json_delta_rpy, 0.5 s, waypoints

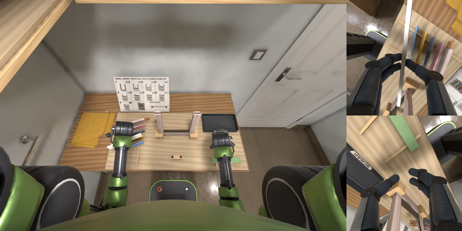R 380 -262 188, 0 0 -100, -86 51 0, 20, tips 0 -19 145, 12 18 147, -12 18 146. L 383 287 242, -16 16 -98, 90 42 -8, 2, tips 0 9 143, 12 -11 146, -12 -11 145. Base. Head 0 60. Camera 98 0 1042, 50 0 -87, 0 -100 0

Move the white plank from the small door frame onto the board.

{"right": {"position": {"x": 0.1, "y": 0.1, "z": -0.1}, "thumb": {"thumb_x": 0.0, "thumb_y": -0.2, "thumb_z": 0.1}, "index": {"index_x": 0.0, "index_y": 0.3, "index_z": 0.1}, "middle": {"middle_x": 0.0, "middle_y": 0.3, "middle_z": 0.8}}, "left": {"position": {"x": -25.0, "y": 26.5, "z": -153.6}, "rotation": {"roll": 0.0, "pitch": -0.4, "yaw": -2.2}, "grip": 0.00, "thumb": {"thumb_x": 0.0, "thumb_y": -15.0, "thumb_z": -7.0}, "index": {"index_x": 0.0, "index_y": 16.0, "index_z": -7.0}, "middle": {"middle_x": 0.0, "middle_y": 13.4, "middle_z": -5.9}}, "base": {"forward": 0.0, "left": 0.1, "turn_left": 0.0}, "head": {"pan": 0.1, "tilt": 0.0}}
